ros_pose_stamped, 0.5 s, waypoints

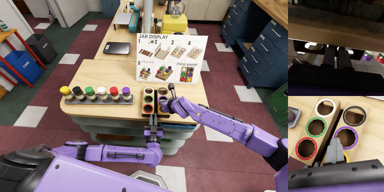R 531 28 54, 50 46 -74, 68 -74 0, 0. L 455 58 17, 98 22 0, -22 98 0, 12. Base. Camera 120 19 660, 57 16 -81, 27 -96 0
right_pose: {position: {x: 0.5309, y: 0.0284, z: 0.0541}, orientation: {x: -0.868, y: -0.340, z: -0.338, w: 0.130}}
right_gripper: {position: 0.0000}
left_pose: {position: {x: 0.4551, y: 0.0579, z: 0.0169}, orientation: {x: -0.078, y: 0.703, z: 0.077, w: 0.703}}
left_gripper: {position: 0.0123}
base: {forward: 0.0000, left: 0.0000, turn_left: 0.000}

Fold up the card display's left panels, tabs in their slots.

right_pose: {position: {x: 0.5318, y: 0.0088, z: 0.0821}, orientation: {x: -0.871, y: -0.336, z: -0.336, w: 0.128}}
right_gripper: {position: 0.0400}
left_pose: {position: {x: 0.4205, y: 0.0501, z: 0.0182}, orientation: {x: -0.281, y: 0.649, z: -0.135, w: 0.694}}
